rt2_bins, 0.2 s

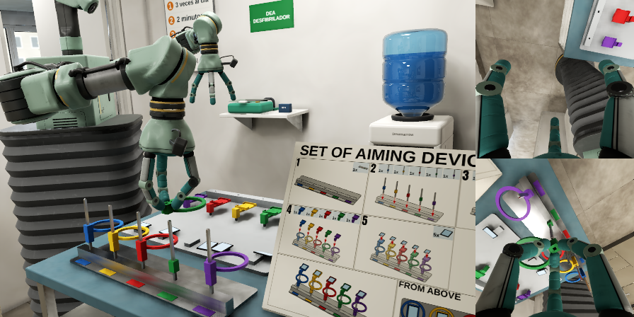R 356 -654 182, -11 0 -99, -97 20 10, 15, tips 0 -17 145, 13 7 145, -14 8 145. L 449 64 307, 0 0 -100, 0 -100 0, 142, tips 0 82 147, 71 -41 147, -71 -41 147. Base. Camera 455 -1375 407, 4 98 -21, 100 -6 -6

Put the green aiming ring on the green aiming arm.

0 129 129 124 128 128 128 255 128 128 128 128 128 128 128 128 128 128 128 128 128 128 128 0 128 128 128 128 128 128 128 128 128 128 128 128
